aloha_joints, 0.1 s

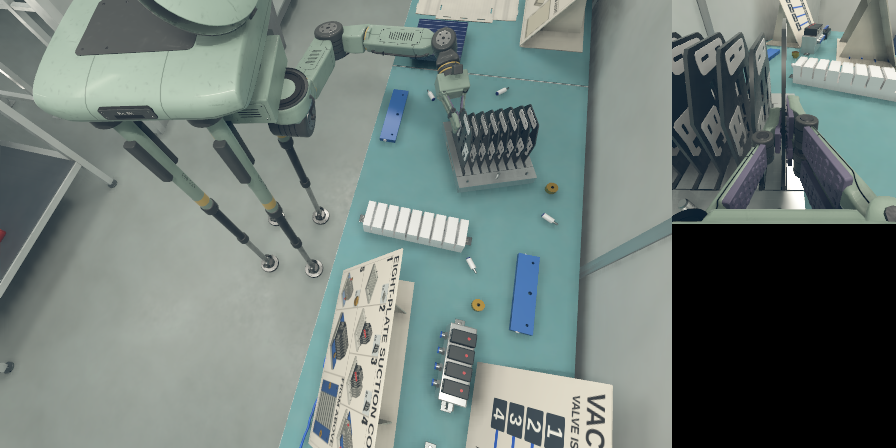R joints -85 79 85 105 30 64 74, 682 30 101, 17 -95 -26, -99 -17 0, 2. Torso joints 621. Base. Camera 501 -627 947, -15 37 -91, 99 8 -13
[-1.482, 1.382, 1.485, 1.841, 0.527, 1.121, 1.289, 0.02, 0.621, 0.000, 0.000, 0.000]

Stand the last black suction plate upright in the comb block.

[-1.485, 1.387, 1.502, 1.838, 0.520, 1.116, 1.309, 0.00, 0.620, 0.000, 0.000, 0.000]
